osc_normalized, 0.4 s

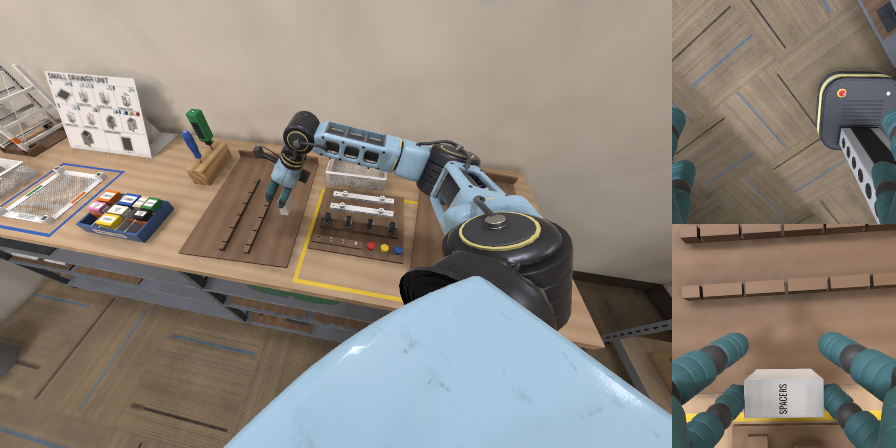R 557 -231 939, 34 26 -90, 60 -80 0, 40, tips 19 -28 131, 19 28 131, -19 30 131, -19 -30 131. L 376 425 1143, 0 0 -100, 0 -100 0, 112, tips 19 66 131, 19 -66 131, -19 -66 131, -19 66 131. Base. Head -42 53. Camera 106 -50 1399, 45 -40 -80, -66 -75 0

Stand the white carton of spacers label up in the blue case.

[0.000, 0.005, 0.001, 0.000, 0.000, 0.000, 0.27, 0.000, 0.000, 0.000, 0.000, 0.000, 0.000, 0.000, -0.007, -0.006, 0.000, 0.006, -0.006, 0.002, 0.004, -0.002, 0.000, 0.000, 0.000, -1.00, 0.000, 0.000, 0.000, 0.000, 0.000, 0.000, 0.000, 0.000, 0.000, 0.000, 0.000, 0.000, 0.561, 0.447, -0.001, 0.000, 0.000]
